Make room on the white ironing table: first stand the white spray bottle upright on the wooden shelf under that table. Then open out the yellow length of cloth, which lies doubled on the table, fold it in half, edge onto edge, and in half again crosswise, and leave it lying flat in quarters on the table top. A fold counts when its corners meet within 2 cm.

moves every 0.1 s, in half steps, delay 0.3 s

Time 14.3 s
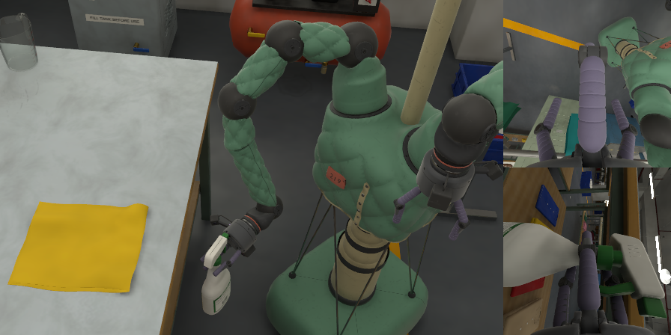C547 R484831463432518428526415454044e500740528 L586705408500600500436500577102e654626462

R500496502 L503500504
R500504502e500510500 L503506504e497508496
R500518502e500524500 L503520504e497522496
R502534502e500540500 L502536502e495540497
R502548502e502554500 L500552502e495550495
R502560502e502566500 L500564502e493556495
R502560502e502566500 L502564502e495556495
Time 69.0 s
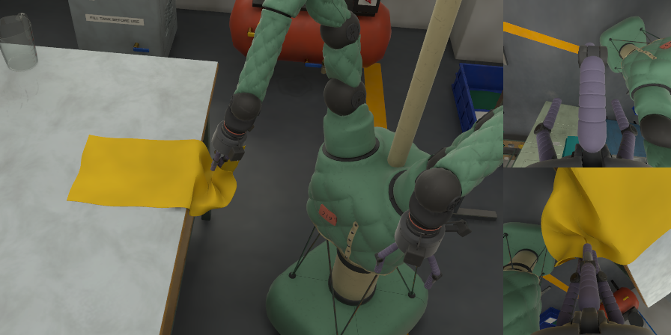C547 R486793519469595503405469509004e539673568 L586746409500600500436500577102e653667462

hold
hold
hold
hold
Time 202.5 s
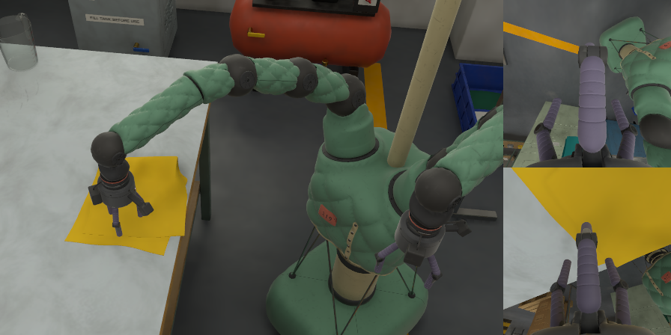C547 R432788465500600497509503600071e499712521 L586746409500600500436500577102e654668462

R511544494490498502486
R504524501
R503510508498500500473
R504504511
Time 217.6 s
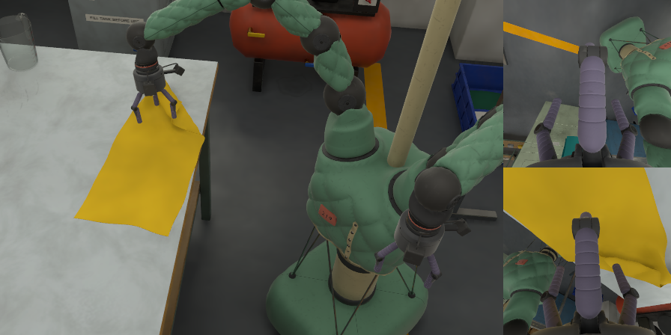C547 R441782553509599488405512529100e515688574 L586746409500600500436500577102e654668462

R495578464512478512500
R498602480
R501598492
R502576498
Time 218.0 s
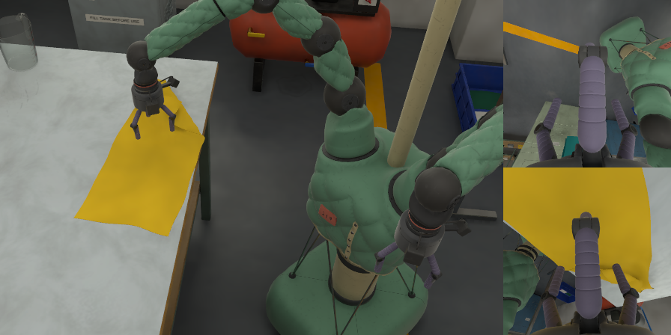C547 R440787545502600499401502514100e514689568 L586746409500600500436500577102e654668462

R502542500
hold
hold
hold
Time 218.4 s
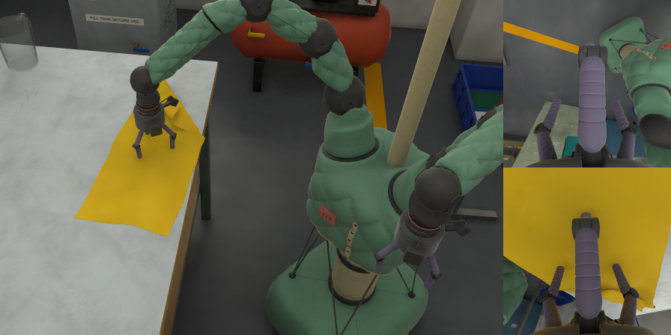C547 R439802543500600501401500510100e509694567 L586746409500600500436500577102e654668462

hold
hold
R501504494500516498500
R499504486500532498500
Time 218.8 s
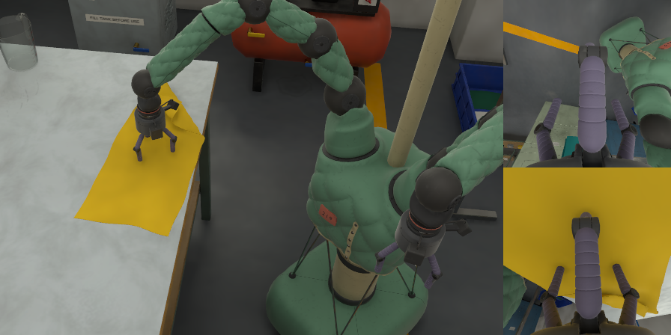C547 R439802543499600500401499510100e509694567 L586746409500600500436500577102e654668462

R498504478500546498500
R498504476500550500500
R497504474500552498500
R499504474500554498500
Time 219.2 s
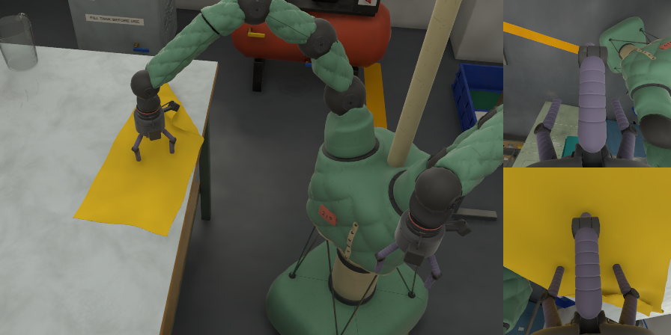C547 R439802541499600500403499525100e509694566 L586746409500600500436500577102e654668462

R497504474500554498500
R499504474500554498500
R497504474498554498500
R497504474498556500500
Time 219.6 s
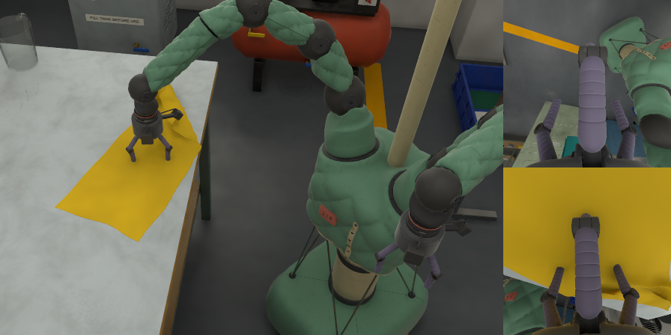C547 R438803538499600501412499548100e508695564 L586746409500600500436500577102e654668462

R497504474498556500500
R497504472498556500500
R497504472498556498500
R497504472498556500500
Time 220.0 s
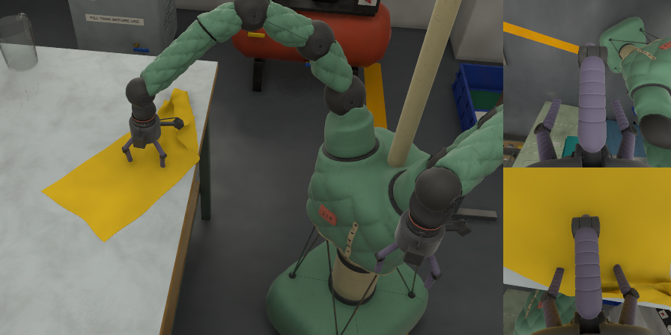C547 R437802534500600501432499573100e507696562 L586746409500600500436500577102e654668462

R497504474498554500500
R502504475498554500500
R512504475498554500500
R526504477498554500500
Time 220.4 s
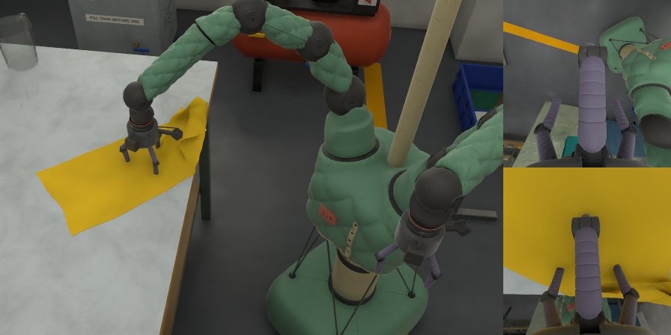C547 R436803530500600501455499589100e506698560 L586746409500600500436500577102e654668462

R551504478498550498500
R574504482498548498500
R595504485498546498500
R603504487498542498500
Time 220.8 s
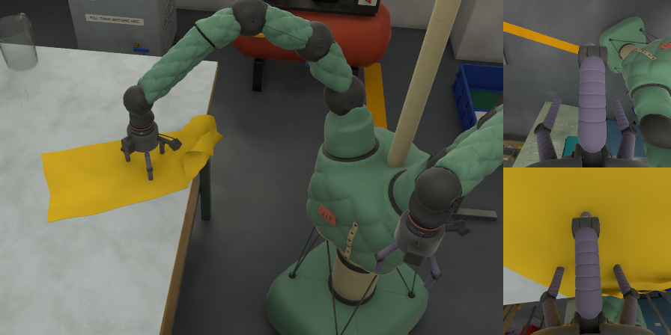C547 R438803527500600501478499597100e507697559 L586746409500600500436500577102e654668462

R584504491498532498500
hold
hold
R512504500
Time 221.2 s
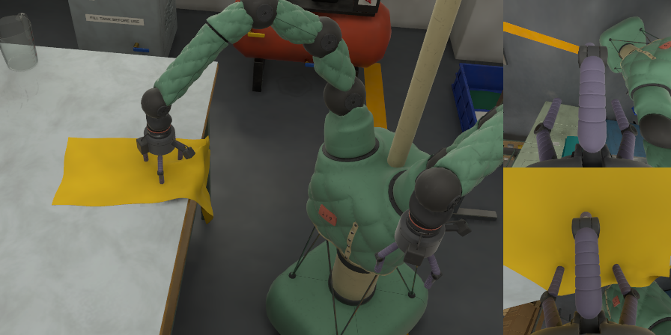C547 R451802525499600501500499600100e514691560 L586746409500600500436500577102e654668462

hold
hold
hold
hold
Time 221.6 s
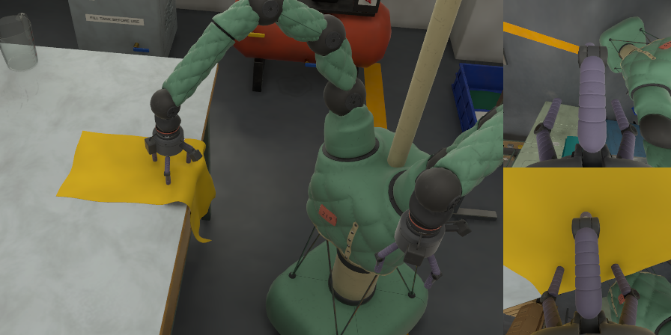C547 R454803524499600501503499600100e515690561 L586746409500600500436500577102e654668462

hold
hold
hold
hold
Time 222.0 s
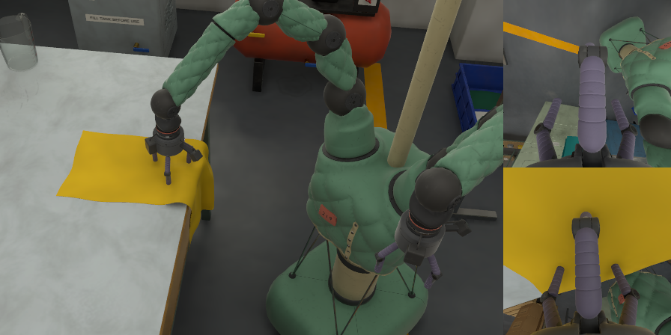C547 R454802524499600501503500600100e515690561 L586746409500600500436500577102e654668462

hold
hold
hold
hold
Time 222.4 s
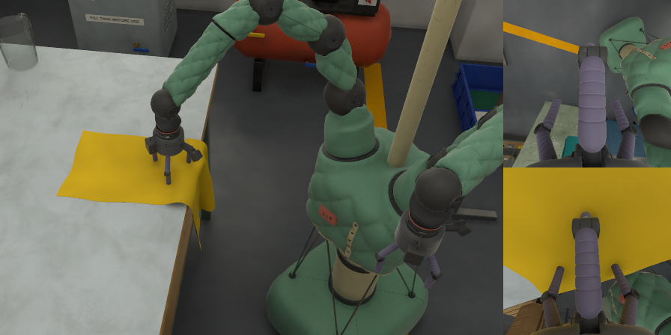C547 R454802524499600500503500600100e515690561 L586746409500600500436500577102e654668462

hold
hold
hold
hold
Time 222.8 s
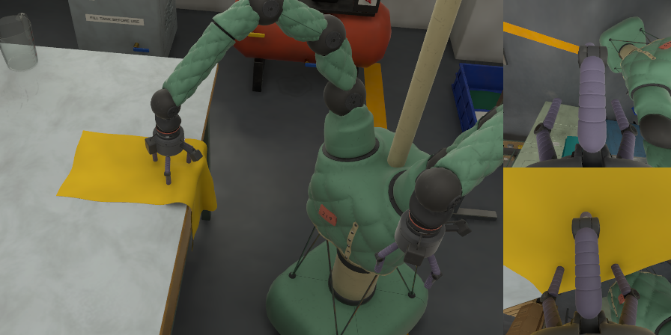C547 R454802524499600500503500600100e515690561 L586746409500600500436500577102e654668462

hold
hold
hold
hold
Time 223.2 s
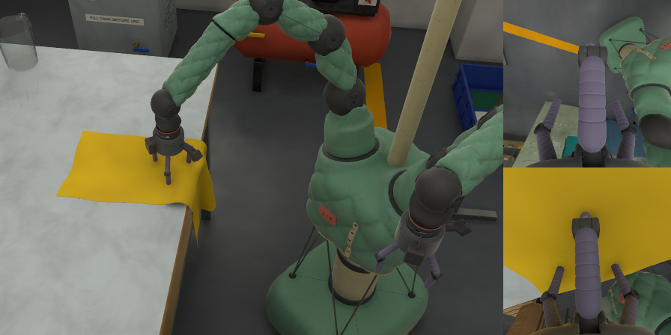C547 R454802524499600500503500600100e515690561 L586746409500600500436500577102e654668462

hold
hold
hold
hold
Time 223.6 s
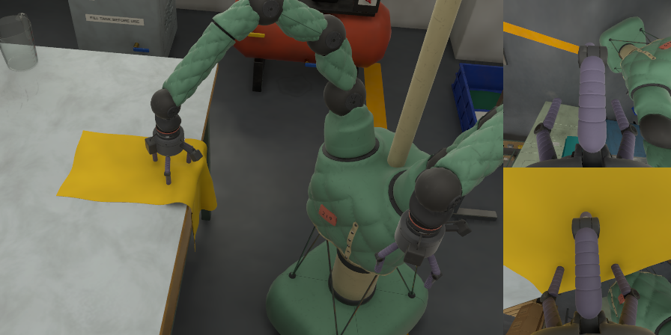C547 R454802524499600500503500600100e515690561 L586746409500600500436500577102e654668462

hold
hold
hold
hold
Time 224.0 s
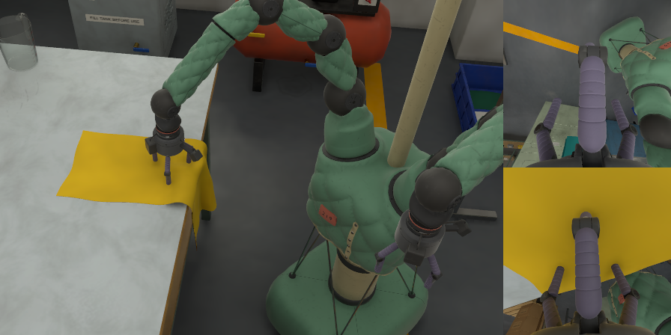C547 R454802524499600500503500600100e515690561 L586746409500600500436500577102e654668462

hold
hold
hold
hold
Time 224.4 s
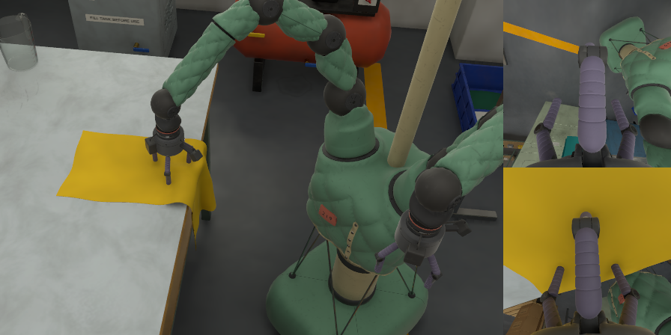C547 R454802524499600500503500600100e515690561 L586746409500600500436500577102e654668462

hold
R476504504500500498500
R447504508
R417504511
R405504512
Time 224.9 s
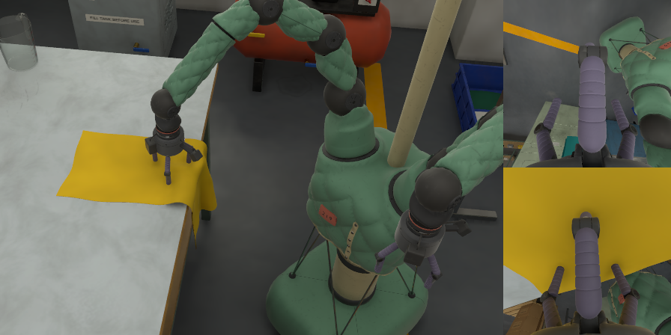C547 R454803524500600501503499600100e515690561 L586746409500600500436500577102e654668462

R401504512
R401504512
R399504513
R399504513
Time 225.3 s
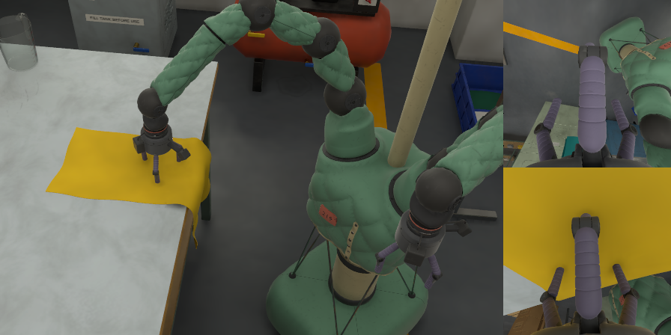C547 R442803525501600501503499600100e507696559 L586746409500600500436500577102e654668462

R401504512
R399504513
R397504513
R401504512
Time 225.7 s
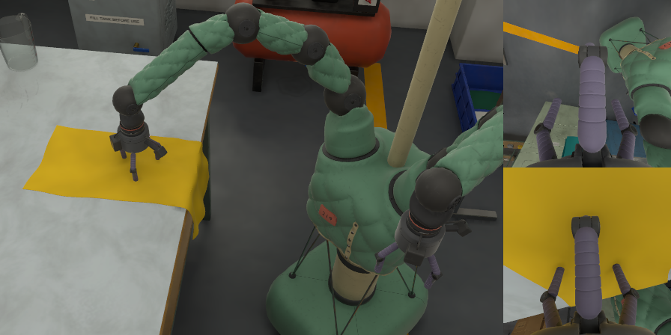C547 R427803527501600501503499600100e499705556 L586746409500600500436500577102e654668462

R399502513
R403504512
R430504509
hold
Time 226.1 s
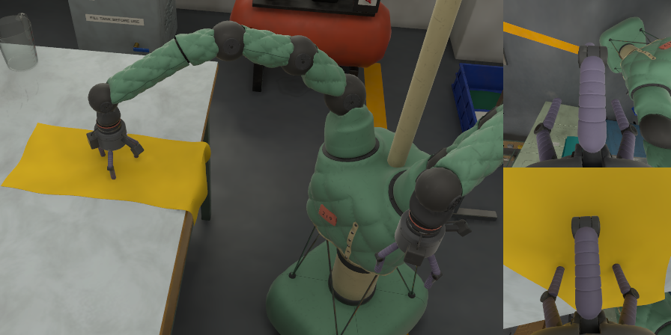C547 R409803529501600500503500600100e490718552 L586746409500600500436500577102e654668462

hold
hold
hold
hold
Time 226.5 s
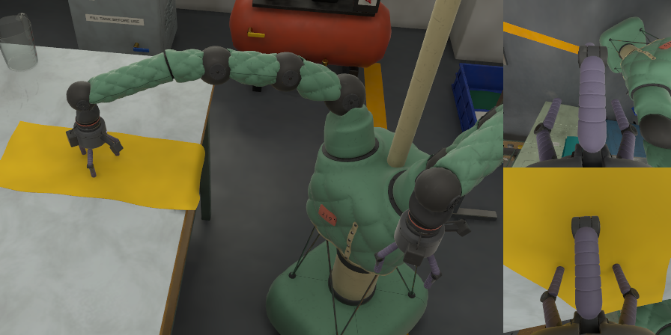C547 R401803530501600501503499600100e485730548 L586746409500600500436500577102e654668462

hold
hold
hold
hold
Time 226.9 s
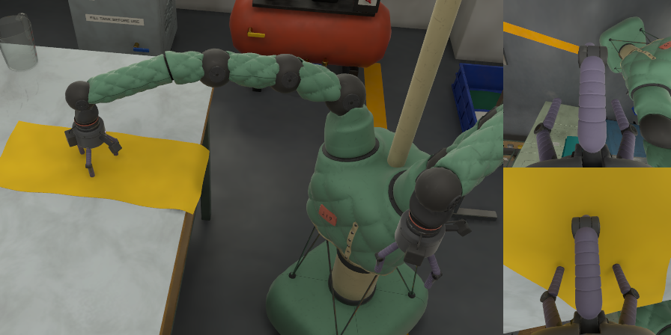C547 R400803530501600501503499600100e485730548 L586746409500600500436500577102e654668462

hold
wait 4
R496504501
R492504501
R490504502
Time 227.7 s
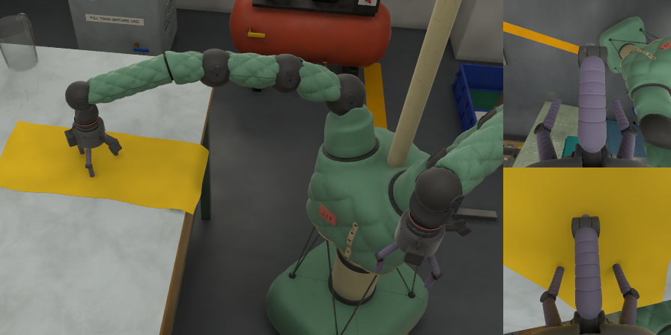C547 R400803530500600501503499600100e485730548 L586746409500600500436500577102e654668462

R496498501
R504466499500496502500
R514434499500492502494
R534426496505484505500
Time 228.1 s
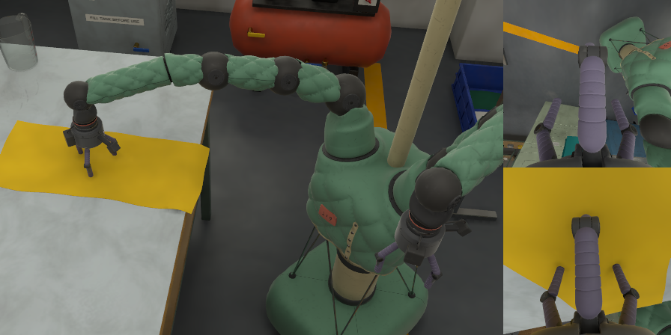C547 R399802530500600501503499600100e484733547 L586746409500600500436500577102e654668462

R553440492508474509497
R575464488512466510500
R585476486514458512493
R593480485515454514493
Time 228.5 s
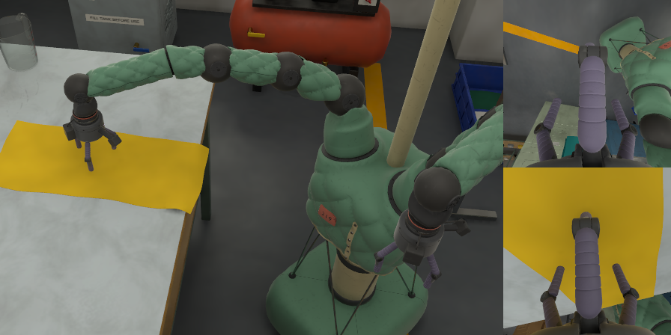C547 R404794529497600503494496600096e488721549 L586746409500600500436500577102e654668462

R597482484517452513500
R599482484517452513486
R597482484517452513500
R596482482517452513491
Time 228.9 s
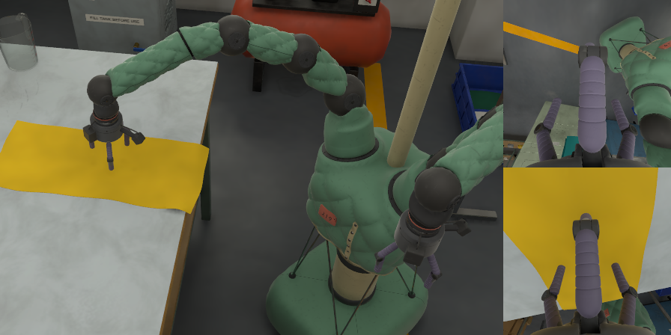C547 R417791527488599510471487595093e499703553 L586746409500600500436500577102e654668462

R594482483517452513500
R596482482517452513496
R596482482517454513500
R597482484517454513495
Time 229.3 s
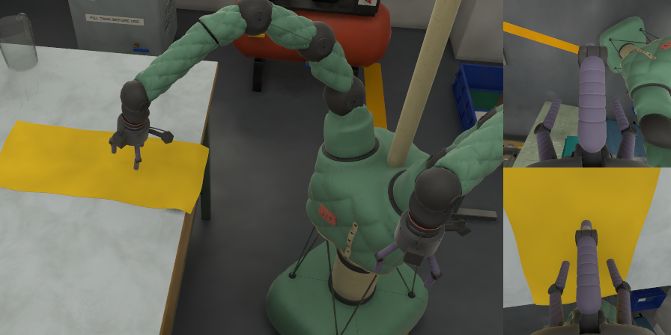C547 R430789525479597514452477584078e511692556 L586746409500600500436500577102e654668462

R595482485515452514500
R594482483515452514496
R594482483517452513500
R594482483517452513496
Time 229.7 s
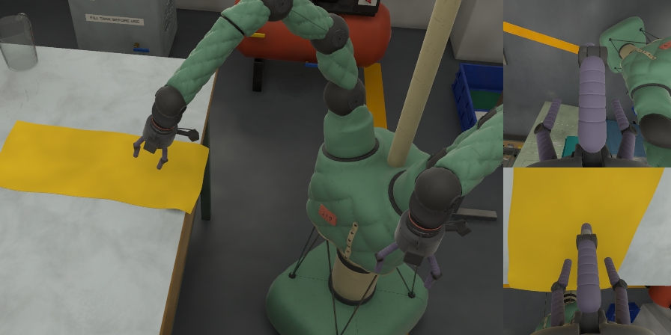C547 R447786522466593516433464565067e523684559 L586746409500600500436500577102e654668462

R594482483517452513500
R594482483517452513495
R594482483517452515500
R596484482517452515496
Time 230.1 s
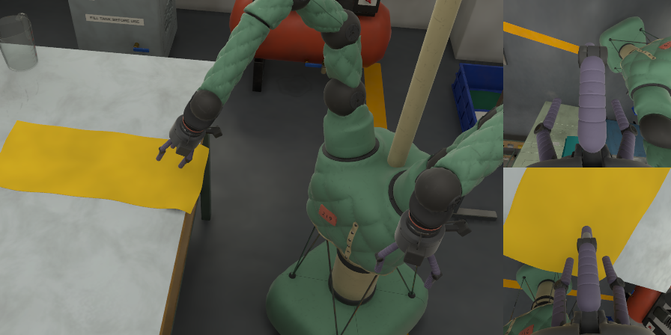C547 R461784519455588513422454542058e534679563 L586746409500600500436500577102e654668462

R594484483517452513500
R579486485512460512500
R551490493
R526494497505488503500
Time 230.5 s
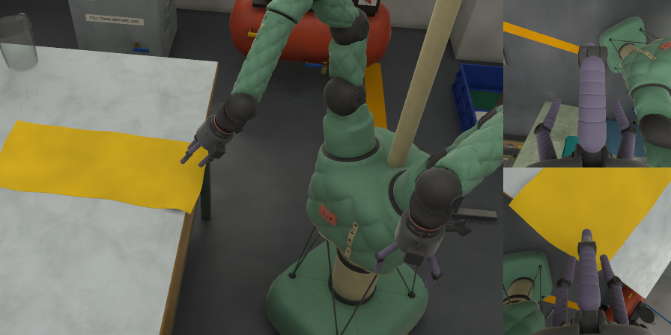C547 R476781516445583508418444516051e545677569 L586746409500600500436500577102e653668462

hold
hold
hold
hold
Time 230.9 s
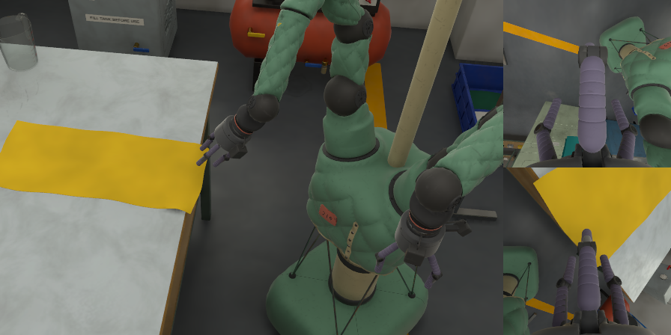C547 R480781515442582506419442508051e549676571 L586746409500600500436500577102e653668462

hold
hold
R500498502
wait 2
R503520504501500516500
R507544503503500530500
R511564502504500542500
R512568500505500548500
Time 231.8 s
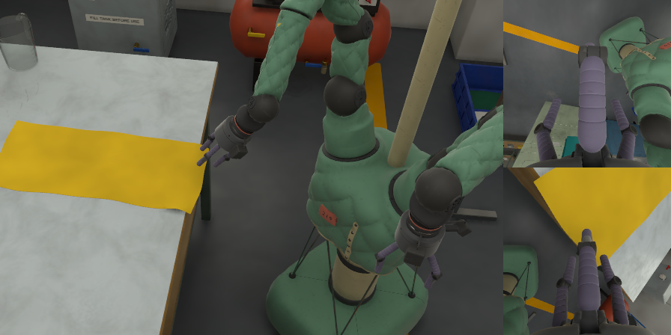C547 R480781515442581506419441508051e549677571 L586746409500600500436500577102e653668462

R510566500504500552500
R504560499503498550500
R486550501501498538500
R468540504501498526500
